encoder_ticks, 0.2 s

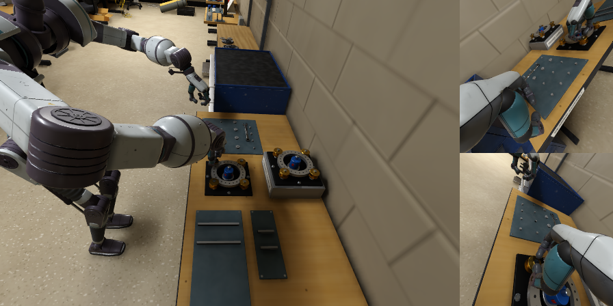R joints 114 44 -119 101 96 -27 -17, 691 -103 851, 0 -2 -100, 40 92 -1, 5, tips 24 40 133, 27 77 135, 8 54 92. L joints 46 67 -35 124 54 -59 22, 604 294 904, 0 0 -100, -91 42 0, 9, tips 24 -37 133, 27 -79 135, 8 -54 93. Torso joints 482. Base. Camera 655 -836 1554, 10 74 -66, 99 -6 8
3350,2554,694,3199,3144,1742,1851,5,24,40,133,27,77,135,8,54,92,2573,2815,1649,3453,2664,1382,2304,9,24,-37,133,27,-79,135,8,-54,93,482,0,0,2048

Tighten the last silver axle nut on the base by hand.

3285,2555,787,3147,3293,1641,1577,5,24,40,133,27,77,135,8,54,92,2572,2815,1648,3451,2664,1384,2303,9,24,-37,133,27,-79,135,8,-54,93,483,0,0,2048
